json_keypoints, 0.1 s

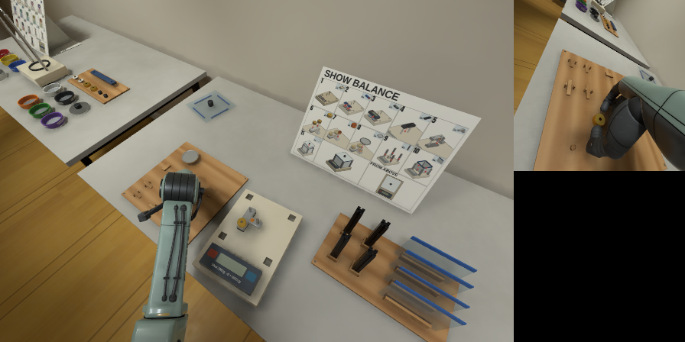R 382 521 2, 0 -1 -100, 19 98 -1, 20, tips 22 29 129, 23 84 130, 8 53 89, -13 48 80. Base. Camera 347 68 661, 34 50 -79, 80 -60 -3
{"arm": {"points": [381.9, 521.3, 122.2, 378.0, 500.9, 2.3, 385.7, 540.4, 2.1], "thumb": [22.3, 29.0, 128.8], "index": [22.6, 83.7, 130.2], "middle": [8.3, 52.9, 89.1], "ring": [-13.3, 48.4, 79.8]}, "base": [0.0, 0.0, 0.000]}

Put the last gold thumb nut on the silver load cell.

{"arm": {"points": [381.8, 521.6, 121.7, 378.1, 501.2, 1.8, 385.8, 540.9, 1.6], "thumb": [22.2, 28.5, 128.7], "index": [22.8, 84.2, 130.4], "middle": [8.3, 52.9, 89.2], "ring": [-13.3, 48.2, 79.2]}, "base": [0.1, 0.0, 0.000]}
